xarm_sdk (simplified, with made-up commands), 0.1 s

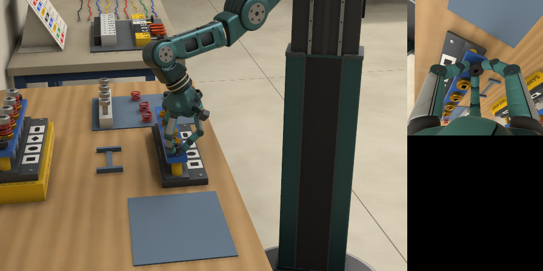R 445 -333 947, 3 -15 -99, 31 -94 16, 25, tips 0 -20 152, 20 11 151, -18 10 150. Base. Camera 1895 69 1627, -89 -20 -40, -22 98 -1
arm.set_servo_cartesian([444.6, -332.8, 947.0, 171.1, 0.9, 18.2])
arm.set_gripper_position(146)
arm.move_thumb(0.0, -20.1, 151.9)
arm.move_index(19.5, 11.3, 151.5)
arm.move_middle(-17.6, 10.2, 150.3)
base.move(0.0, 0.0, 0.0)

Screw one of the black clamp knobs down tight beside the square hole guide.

arm.set_servo_cartesian([447.9, -334.0, 946.9, 171.0, -0.2, -10.8])
arm.set_gripper_position(60)
arm.move_thumb(0.0, -2.7, 143.3)
arm.move_index(0.5, -2.7, 140.5)
arm.move_middle(-2.6, -1.8, 141.3)
base.move(0.1, 0.0, 0.0)
